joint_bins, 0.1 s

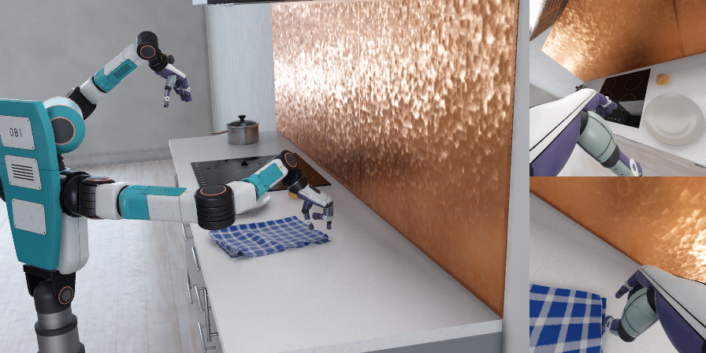R joints 87 80 -75 85 54 -81 66, 519 -617 967, 0 0 -100, 50 -87 0, 18, tips 15 22 122, 15 74 123, 6 36 87, -9 31 78, -18 32 70. L joints 128 4 -69 61 75 -105 54, 560 -54 1314, 0 0 -100, -100 0 0, 93, tips 15 10 122, 21 -103 119, 4 -105 123, -13 -106 119, -28 -102 98. Torso joints 335. Camera -1073 -1523 1615, 80 55 -26, 56 -83 -5

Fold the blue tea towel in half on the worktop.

127 130 129 129 133 137 116 50 128 128 128 128 128 128 128 128 128 128 128 128 128 128 128 128 128 128 128 128 128 128 255 128 128 128 128 128 128 128 128 128 128 128 128 128 128 128 128
